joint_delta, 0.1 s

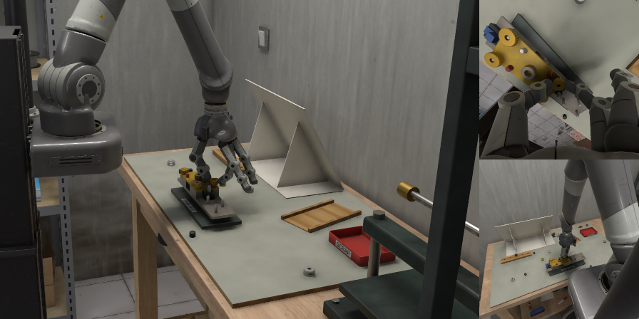R joints -36 24 -23 135 16 28 26, 422 99 108, 0 0 -100, 78 -63 0, 21, tips 0 -24 176, 30 100 174, 0 20 178, -30 107 171. Torso joints 883. Base. Camera 54 -1498 707, 25 91 -32, 97 -25 3

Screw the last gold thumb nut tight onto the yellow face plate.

R500500500500500500500504t500498500i500501500m500502500r500499501 B500500500
